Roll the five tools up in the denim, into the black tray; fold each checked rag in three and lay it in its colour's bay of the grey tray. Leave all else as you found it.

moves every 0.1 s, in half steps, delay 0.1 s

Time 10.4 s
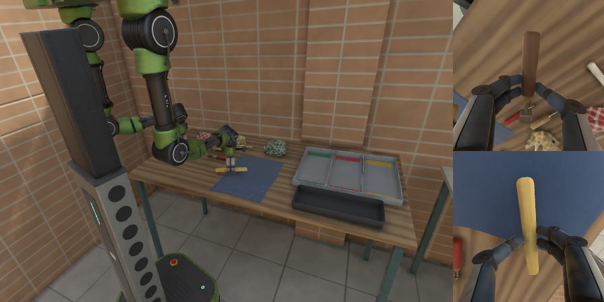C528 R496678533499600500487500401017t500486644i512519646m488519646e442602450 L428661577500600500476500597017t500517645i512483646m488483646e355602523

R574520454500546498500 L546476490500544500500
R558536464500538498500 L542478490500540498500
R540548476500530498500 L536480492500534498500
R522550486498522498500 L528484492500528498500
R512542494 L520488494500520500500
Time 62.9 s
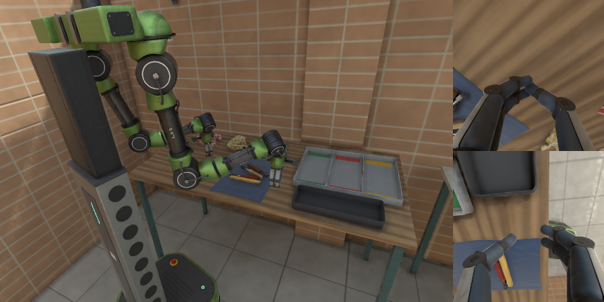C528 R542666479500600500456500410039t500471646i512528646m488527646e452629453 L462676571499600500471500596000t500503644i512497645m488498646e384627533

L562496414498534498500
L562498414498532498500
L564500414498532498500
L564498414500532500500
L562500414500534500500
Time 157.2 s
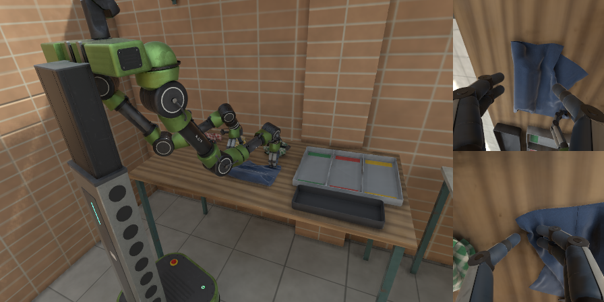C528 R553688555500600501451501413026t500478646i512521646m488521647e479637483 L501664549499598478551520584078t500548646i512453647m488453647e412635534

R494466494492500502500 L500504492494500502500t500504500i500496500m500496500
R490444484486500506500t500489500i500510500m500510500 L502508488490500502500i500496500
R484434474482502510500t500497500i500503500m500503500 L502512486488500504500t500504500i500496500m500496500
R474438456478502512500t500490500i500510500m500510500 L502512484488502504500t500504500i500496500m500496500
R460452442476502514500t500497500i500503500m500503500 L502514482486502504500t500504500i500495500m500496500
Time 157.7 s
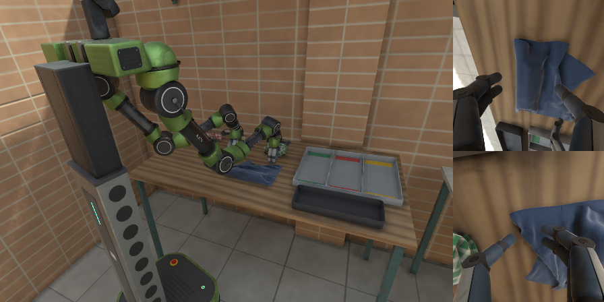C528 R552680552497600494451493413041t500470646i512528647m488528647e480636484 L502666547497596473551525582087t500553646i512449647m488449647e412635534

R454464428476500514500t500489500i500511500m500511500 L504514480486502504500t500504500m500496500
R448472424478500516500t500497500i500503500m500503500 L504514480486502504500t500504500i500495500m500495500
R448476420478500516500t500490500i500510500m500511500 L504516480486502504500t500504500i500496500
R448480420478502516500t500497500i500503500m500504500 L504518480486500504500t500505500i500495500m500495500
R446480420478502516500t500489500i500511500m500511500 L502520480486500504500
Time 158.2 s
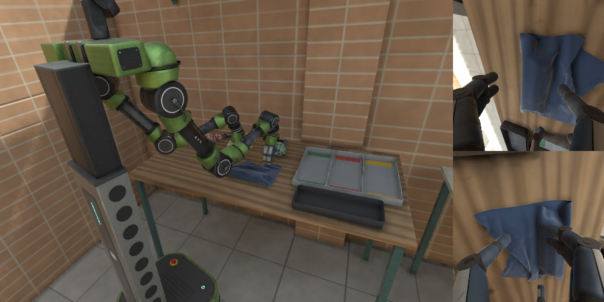C528 R543673538487597479452475416061t500460646i512538647m488538647e478638482 L503669542494593464551534579099t500558646i512442647m488443647e414633535

R446482422478500514500t500497500i500504500m500503500 L500522480488500502500
R452492430480500512500t500490500i500511500m500511500 L498522484492500502500
R460506440484500510500t500484500i500516500m500516500 L496522488
R472518458i500516500m500516500 L496518492498500500500
R482524474494500504500t500489499m500511499 L494512494
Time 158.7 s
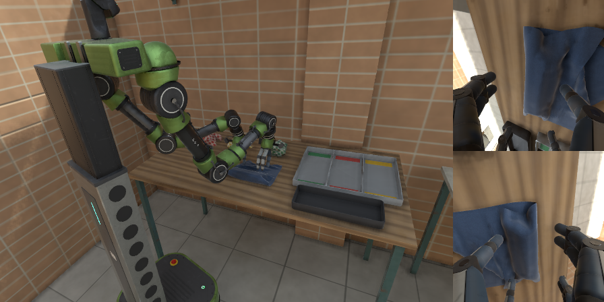C528 R534672523479592467455461420091t500445646i512553647m488554647e474641477 L503673539492591458550540577104t500561646i512440647m488440647e415633535

R490518488
L496502498
hold
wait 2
R498502500 L498502500
R498508502 L498508502
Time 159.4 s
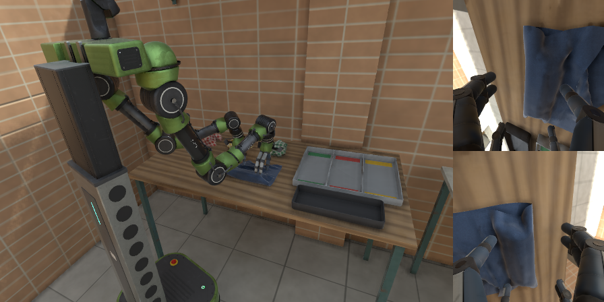C528 R532675521478591465455459421106t500438645i512560647m488561646e472642475 L503675538492590458551540576104t500561646i512440647m488440647e414633535

R498514502 L498516502
R500520504 L498520504500502500500
R500522504 L500524504
R500524504502500500500 L500524504
R500524502 L498524500
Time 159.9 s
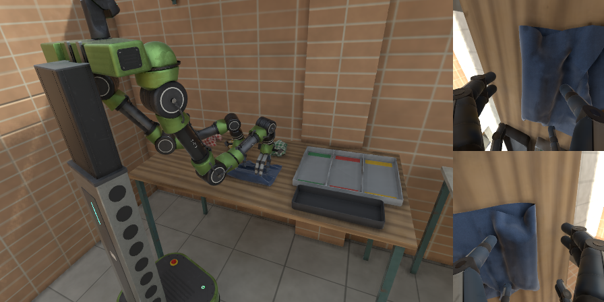C528 R533678522478591465455459421106t500438645i512560647m488561646e472642475 L503678539492590458551540576104t500561646i512440647m488440647e414633535

R498522498 L496522498
R494512492 L492514492
R490502486 L492504488
R490490486 L490490486
R490482486 L492482486
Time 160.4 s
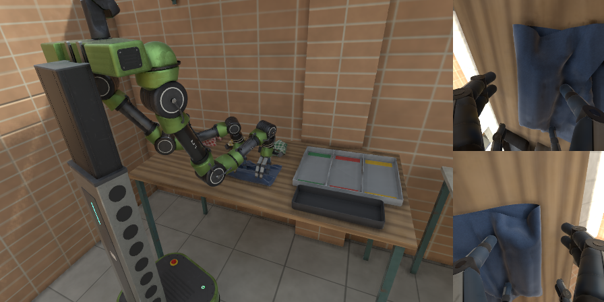C528 R533681521478591466455459420106t500438645i512560647m488561646e471643474 L503682538491590458551540576104t500561646i512440647m488440647e413634535

R492480488 L490478486
R490482484 L490480484
R488486482 L486486480
R486490478 L486492478
R486494476 L486496476
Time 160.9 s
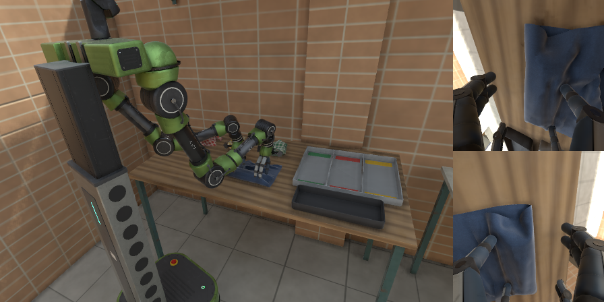C528 R531679518478591466455460420106t500438645i512560647m488561646e469644472 L502679535492590458551540576105t500562646i512440647m488440647e412635533

R486496474 L486496476
R486496478 L488498478
R488498482 L488498482
R490498486 L490498486
R492498488 L492498490
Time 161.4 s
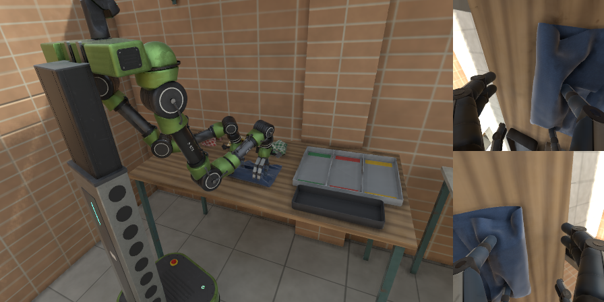C528 R529678514478591466455460420106t500438645i512560647m488561646e467645470 L499678531492590458551540576105t500562646i512440647m488440647e410636532

L494498492
hold
hold
hold
hold
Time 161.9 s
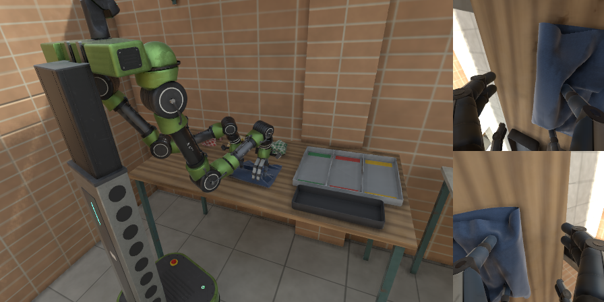C528 R528678512478591466455459420106t500438645i512560647m488561646e466646469 L499678529492590458551540576105t500562646i512440647m488440647e409637531

hold
R500482504 L498484502
R504466510t500505500i500497500m500495500 L500468508500500498500t500496500i500503500m500503500
R516456530504498498500t500505501i500498500m500497501 L508454528506504494500i500502500m500502500
R528456550510496496500t500512501i500492501m500491501 L516454548512508492500t500489501i500508501m500508501
R540472570516494492500t500505500i500496500m500495500 L524468568518514490500t500496500i500504500m500505500
R548488582520492490500t500507500i500492500m500492500 L530486580522518488500t500493500i500508500m500510500
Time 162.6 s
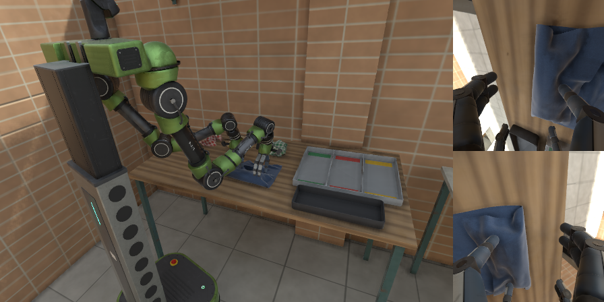C528 R531672517480593468456462419093t500446646i512556647m488555647e471643473 L500672534493592462554536576094t500555646i512444647m488444647e412635533

R552504588524492488500t500509499i500490499m500490499 L532500588526520486500t500490499i500510499m500509499
R554508588524490486500t500508500i500489500m500489500 L532506590528522486500i500510499m500510499
R554510588526490486500t500511500i500489500m500489500 L532510592528522486500t500489500i500511500m500511500
R554510588526490484500t500512500i500488500m500488500 L532510592528524486500t500488500i500512500m500512500
R554514588526490484500t500512500i500488500m500488500 L532516592528524488500t500488500i500512500m500512500
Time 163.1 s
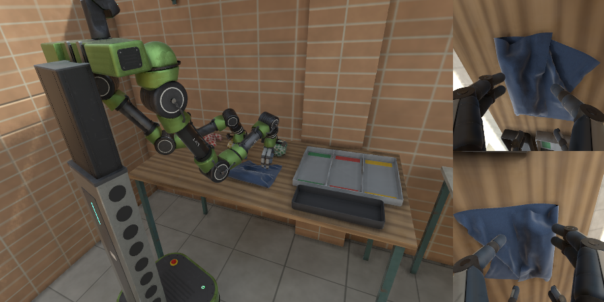C528 R541673533488597480458477412071t500456646i512544647m488543647e476640478 L507672550496597477566520573071t500544645i512456646m488456647e414634535

R552518586524490484500t500511500i500488500m500488500 L532522586528524490500t500489500i500512500m500512500
R542532570520492488500t500506499i500495499m500495499 L528532570524522492500t500495499i500504499m500504499
R530542552516494490500t500513497i500490498m500490498 L524542550518522496500t500488497i500509498m500509498
R518544534512496494500t500502500i500499500m500499500 L518542532514518498500t500499500i500501500m500501500
R510538520510496494500t500507499i500494500m500495500 L512536518510512500500t500493499i500505500m500506500
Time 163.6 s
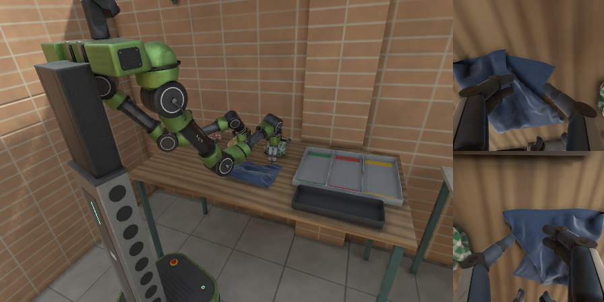C528 R551678549497600494463493408041t500471645i512530646m488529646e481637482 L513678566500600494578504563043t500530645i512469646m488470646e416632539

R504524510506498496500t500496501i500500501m500501501 L506522510t500503501i500500501m500500501
Lt500496500i500503500m500503500
Rt500496501 L498502502500502498500t500503501i500500501m500499501
hold
hold
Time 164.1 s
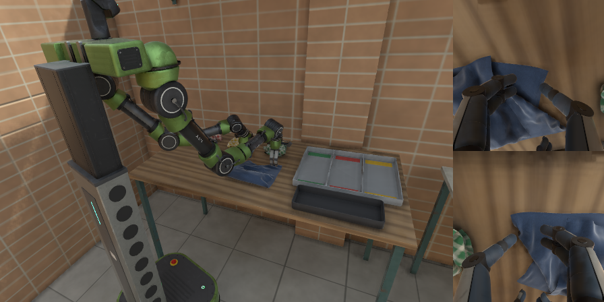C528 R553683552499600498464498407038t500472645i512527647m488527646e481637482 L516682569499600498581502559036t500526645i512473646m488474646e417631539

L498498500500500500500
R498498500
hold
hold
R496502498 L496504498
R494508494 L494512498
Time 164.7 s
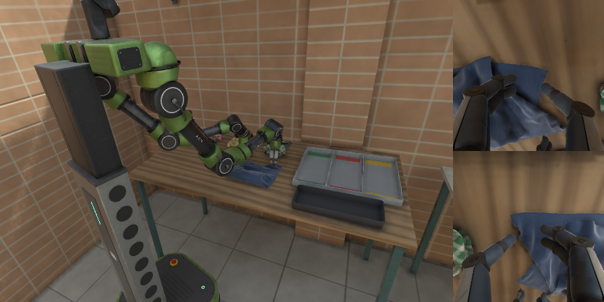C528 R553683552499600498464498407039t500471645i512527647m488527646e481637482 L516682569499600498581502558039t500529645i512472647m488472647e417631540

R492518490 L494522498
R490524486 L492528500
R492526488 L494528500
R492526492 L494526500
R494520496 L496520500
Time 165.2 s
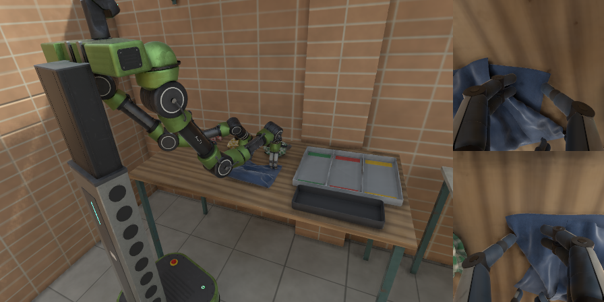C528 R552687550499600498464498407039t500471645i512527647m488527646e479638481 L515687569499600498581502558039t500529645i512472647m488472647e416632539

R496516498 L496516500
R496508500500500500500 L498510500500500500500
hold
hold
hold
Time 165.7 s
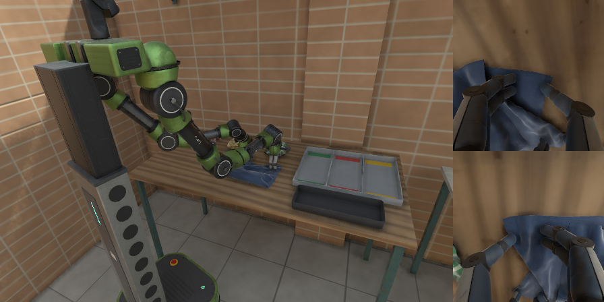C528 R552689550499600498464498407039t500471645i512527647m488527646e479638480 L515689569499600498581502558039t500529645i512472647m488472647e416631539

R498504498 Lm500501499
R496502496t500504499i500497499m500497499 L496504498t500496499i500504499m500505499
Rt500503500i500497500m500497500 L494504498t500489498i500510498m500509498
R494502494t500506499i500495499m500495499 L494502496t500482494i500515496m500514496
R494502494t500514496i500489497m500489497 L492502496t500477491i500519494m500519494
R494502494t500523491i500482494m500482494 L494500496t500482493i500516495m500516495
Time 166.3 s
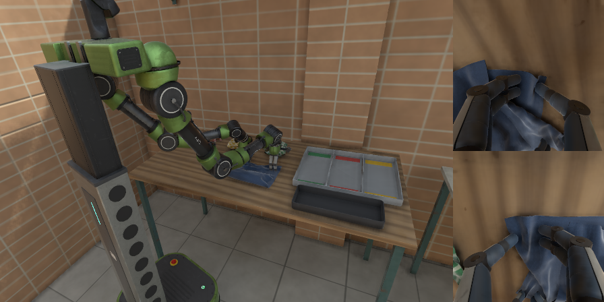C528 R552690549499600498464498407031t500475644i512524646m488524646e478639480 L514690568499600498581502558016t500516642i512482644m488483644e416632539

R496500494t500522491i500482494m500482494 L494498496t500491498i500510498m500510498
R496498496t500516494i500486496m500486496 Lt500515508i500490505m500490505
R496496496t500507499i500492499m500492499 L494496498t500511507i500493504m500493504
R496498496t500503501i500495500m500495500 L494498498t500505503i500497502m500497502
R496498494t500502501i500496500m500496500 Lt500497500i500502500m500503500
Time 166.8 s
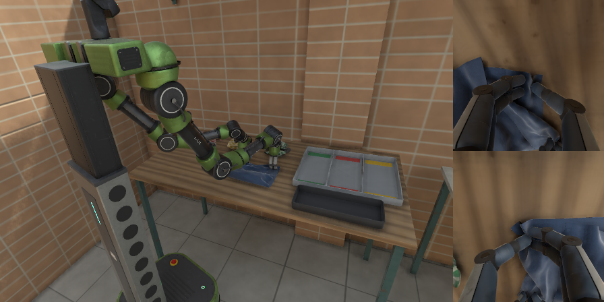C528 R551690548499600498464498407000t500495638i512508642m488508642e478639479 L514690568499600498581502558012t500514644i512485645m488486645e415632539

Rt500502501m500496500 L494500498t500493498i500505499m500506499
R496498494t500501501i500496500m500497500 L494500498t500489496i500508497m500509497
Rt500503500i500495499m500495499 Lt500488495i500510497m500510497
R494498494 L494498498i500509497m500508497
Rt500506498i500493497m500494498 L494498496t500491496i500508497m500508497
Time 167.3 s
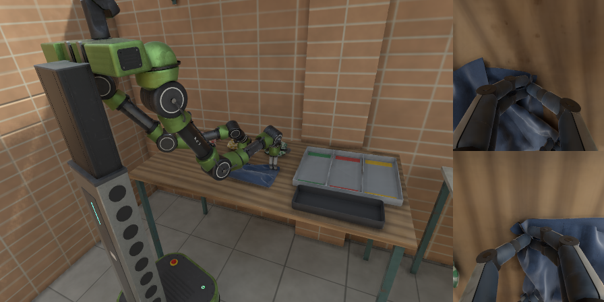C528 R551690547499600498464498407000t500495641i512507644m488507644e477639479 L513690568499600498581502558000t500505641i512492644m488494644e414633539

R494498496t500507497i500492497m500493497 L494498496i500509497m500508497
R496498496t500509496i500490496m500490496 L494498496t500488494i500511496m500510496
R496500496t500513493i500487494m500487494 L494498498t500486493i500513495m500512495
R496500496t500514493i500486494m500486494 L494498498t500485492i500513494m500513494
Li500513494
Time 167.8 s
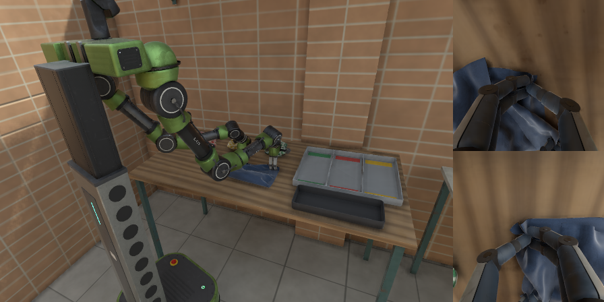C528 R551690547499600498464498407000t500495641i512506644m488506644e477640478 L513690567499600498581502558000t500505641i512493644m488494644e414633538

Lt500484492m500513494
Rt500515492i500486493
Rm500486493
Lt500484491i500514493
Lm500514493
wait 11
R498494498500504500500 L492496504500494500500
R498488496500508500500 L488492508502486500500
R496478494502514498500 L480486514502474500500
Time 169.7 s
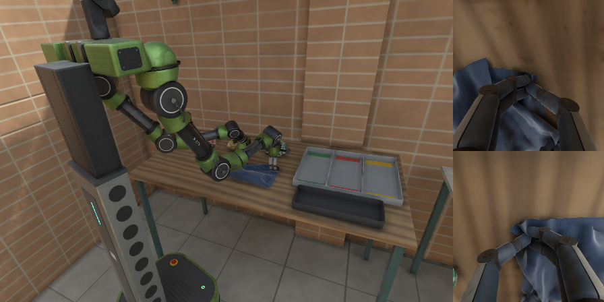C528 R550690546499600498462498407000t500495641i512506644m488506644e476640478 L512690567499600498580502560000t500505642i512493644m488494644e413634538

R496470494502520498500 L476480518502466500500
R494466492504520498500 L472478520502460500500
R494466490504518498500 L470476520502458500500
R494468486504512498500 L470474516504460498500
R492468484504508496500 L470472510504464498500
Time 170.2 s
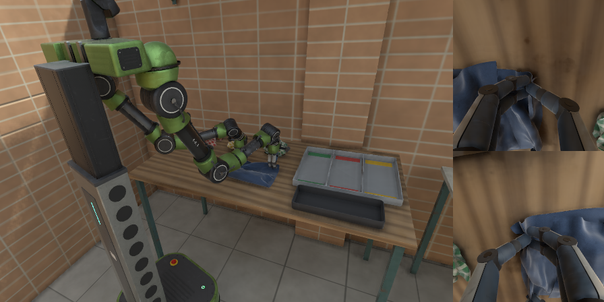C528 R550684545500600500452500412000t500495641i512506644m488506644e475641477 L508686571500600499564501577000t500505642i512493644m488495644e412635538

R490468484506506496500 L474470500506472498500
R488470482 L480466492506482498500
R488470480506502496500 L484466484506490498500
R488472480506500498500 L484466480506496498500
R488474478506500496500 L484466478506498498500
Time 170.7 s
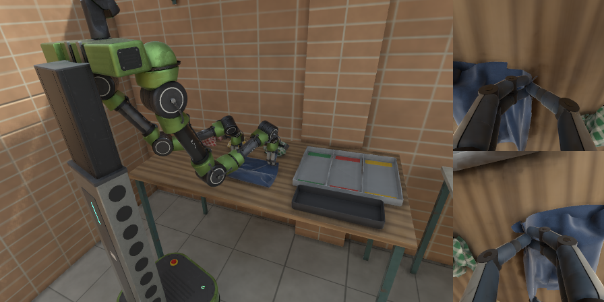C528 R548679541502600504449504414000t500495641i512506644m488506644e472643474 L504680570501600503551497586000t500505642i512493644m488495644e410636536

R488474478506500496500 L484466478506500496500
R486476476506500496500 L484468474508500496500
R486478474508500496500 L482472472508500496500
R484480472 L482476470508500496500
R484480472508500496500 L482476468508500496500
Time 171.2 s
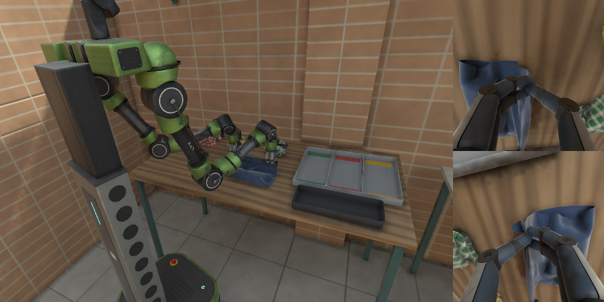C528 R546674537505600509450510414000t500495641i512506644m488506644e468645470 L501674565504600508551491586000t500505642i512493644m488495644e406638533

R484482472508500496500 L482478468508500496500
R484482472508500496500 L480478468508500498500
R484482472508500496500 L480478468508500498500
R484480472 L482478468508500496500
R484480474506500496500 L482478468508500496500
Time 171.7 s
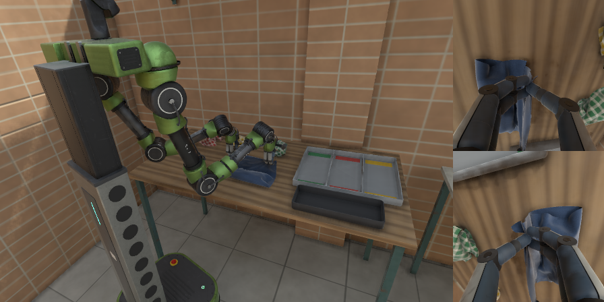C528 R544671531507599514450516415000t500495641i512506644m488506644e463647465 L498670559506599513550485585000t500505642i512493644m488495644e403640530

R486478474506500496500 L482476470508500496500
R486480474508500496500 L482474470508500496500
R486480474508500496500 L482476470508500496500
R486480478 L484478472506500496500
R488482480506500498500 L486480476506500496500
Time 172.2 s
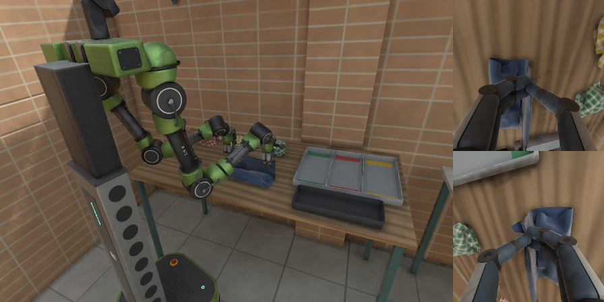C528 R541667527510598519450521416000t500495641i512506644m488506644e458648461 L495665553509598519550479584000t500505642i512493644m488495644e399642527

R492484486 L488482482
R492488488 L490488486504500498500
L492492492
R496496496
hold
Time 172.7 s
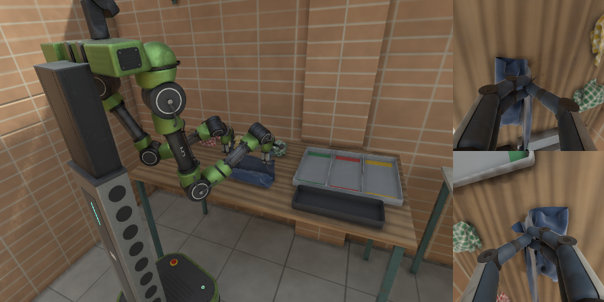C528 R540665524510597521451523416000t500496641i512506644m488506644e456649459 L493663550511597521550476583000t500505642i512493644m488495644e397643526

hold
R496500494502500498500 L494502494502500500500
R492502488504500498500 L490506488504500498500
R486506478506500496500 L486510480506500498500
R482510472508502496500 L484514474508502496500
R480512466510502496500 L482516470510502496500
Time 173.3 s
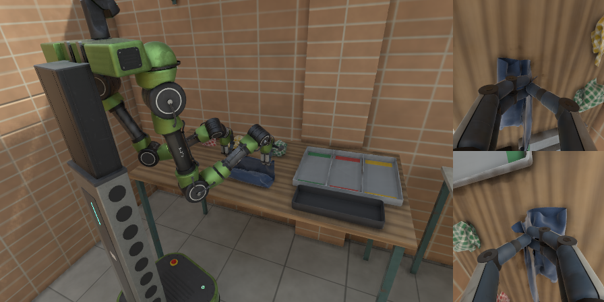C528 R539666522511597523451526417000t500496641i512506644m488506644e454649458 L492664548511597524550474583000t500505642i512493644m488495644e396643525

R480514466510502496500 L482520468510502496500
R482514466510502496500 L482520470510500494500
R482516468510502494500 L482522470510502494500
R482518468510502494500 L482524472510502494500
R482520468510500494500 L482524472510500496500
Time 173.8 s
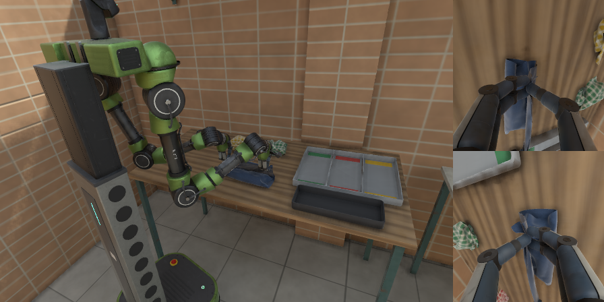C528 R536669515515594530451533420000t500496641i512506644m488506644e443650452 L489668541515594531550466580000t500505642i512493644m488495644e389645522

R482522468510500496500 L482526474510500496500
R484524470510500494500 L482528474510500494500
R484524470510500494500 L484530474510500494500
R484526472510500494500 L484530474510500494500
R484526472510500496500 L484532476510500496500
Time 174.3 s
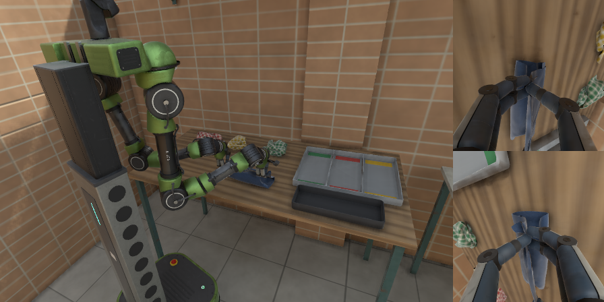C528 R533674510518592536452540422000t500496641i512506644m488506644e436649450 L487673537518591537548459578000t500505642i512493644m488495644e386647521

R486530474510500496500 L486534478510500496500
R488532478510500496500 L490536482510500496500
R490534482510500494500 L492536484508500496500
R492534486 L492534488506500496500
R494528488506502496500 L492530492506500496500
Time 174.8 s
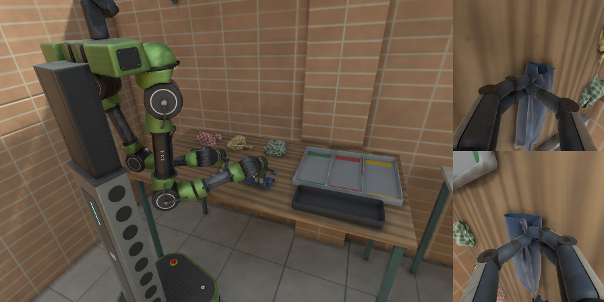C528 R531680506520588542453547425000t500496641i512506645m488506644e429648449 L485680533521588543547453575000t500505642i512493644m488495644e383647521

R494522492 L494524494
R494516494504500498500 L494518496
R496510496
hold
hold
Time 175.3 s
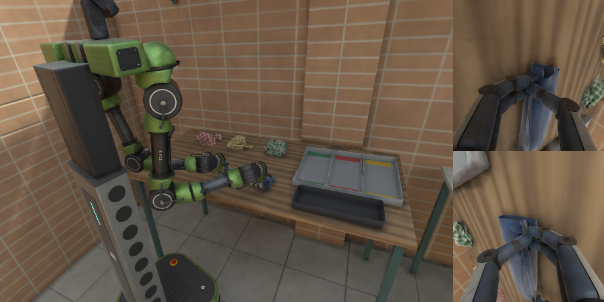C528 R530684504522587545454549426000t500496641i512506644m488506644e426648449 L485684532522587544546451574000t500505642i512493644m488495644e382647520

hold
R498498498
hold
hold
R498498498498500500500 L494500496
R498500496496498500500 L492500494498498500500
